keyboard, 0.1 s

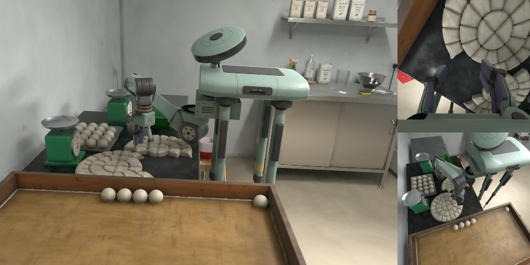R -196 572 1302, 0 100 1, -68 -1 74, 72. Base. Camera 717, 2 36 93, 100 -6 0

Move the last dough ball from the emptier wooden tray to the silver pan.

> d24 s14 q6 z2
